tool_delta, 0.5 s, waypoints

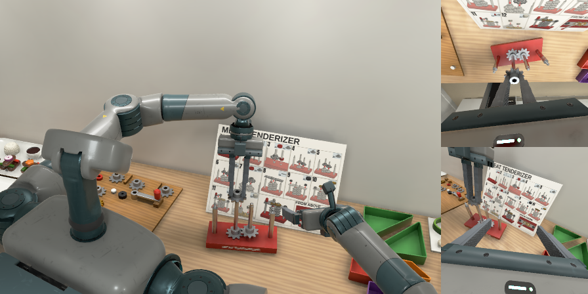R 270 941 1074, -14 54 83, 99 0 17, 128. L 74 971 1183, -3 94 -34, 100 0 -9, 25. Base. Camera 1169, 1 57 82, 100 -2 0

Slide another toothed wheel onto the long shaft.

L526501571500500500475 B500500500
